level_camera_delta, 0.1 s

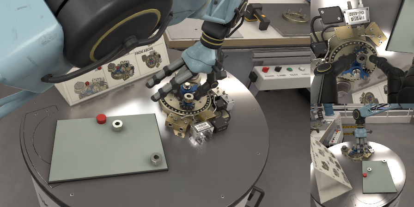R 141 510 609, -17 99 -4, -95 -17 -27, 35, tips 0 -30 175, 30 125 157, 0 28 178, -30 124 157. Base. Camera 584, 5 67 74, 100 -7 0

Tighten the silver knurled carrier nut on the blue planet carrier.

R500500500500501500501t500500500i500499500m500499500r500500500 B500500500
